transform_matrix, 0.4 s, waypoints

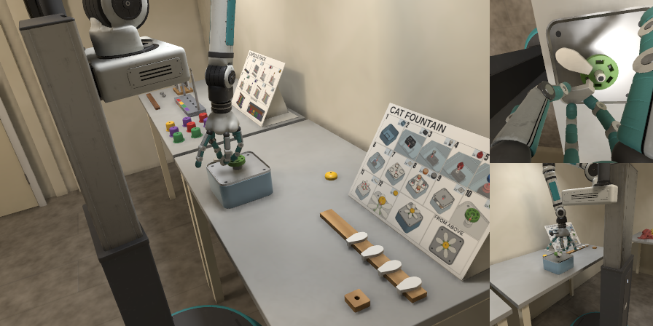R 276 67 157, -11 6 -99, 41 -91 -10, 29, tips 0 -15 149, 112 -36 130, 16 23 150, -14 20 149, -86 -28 147. Base. Camera -122 -983 686, 36 82 -45, 87 -46 -14
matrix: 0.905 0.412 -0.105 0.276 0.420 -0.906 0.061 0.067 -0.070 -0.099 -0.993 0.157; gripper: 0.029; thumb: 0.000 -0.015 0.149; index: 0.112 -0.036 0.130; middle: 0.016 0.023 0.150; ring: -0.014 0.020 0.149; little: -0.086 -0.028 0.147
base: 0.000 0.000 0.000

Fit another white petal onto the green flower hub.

matrix: 0.920 0.372 -0.127 0.274 0.382 -0.921 0.073 0.070 -0.090 -0.116 -0.989 0.151; gripper: 0.014; thumb: 0.000 -0.005 0.144; middle: 0.012 0.017 0.148; ring: -0.011 0.017 0.147
